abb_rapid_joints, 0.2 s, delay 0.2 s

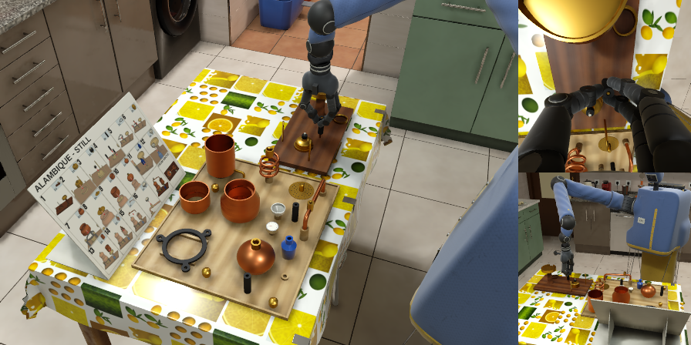R joints 116 36 -127 104 -70 16 -47, 753 -269 95, -5 -7 -100, -94 -35 7, 0, tips 0 -12 176, 15 13 178, -15 8 177. Torso joints 580. Base. Camera -27 792 1046, 52 -53 -67, -71 -71 0
MoveAbsJ [116.1,36.2,-127.2,104.4,-69.5,15.7,-47.0], vmax, fine, tool0;
g_MoveTo 0.0;
Set_thumb [0.0,-11.8,175.7];
Set_index [15.2,13.0,178.2];
Set_middle [-15.2,7.7,176.6];
Set_torso [579.8];
Set_base [0.0,0.0,0.0];

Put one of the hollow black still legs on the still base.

MoveAbsJ [114.6,36.1,-127.3,104.1,-68.7,14.4,-46.9], vmax, fine, tool0;
g_MoveTo 0.4;
Set_thumb [0.0,3.3,168.8];
Set_index [15.2,-1.1,172.2];
Set_middle [-15.2,-2.0,172.2];
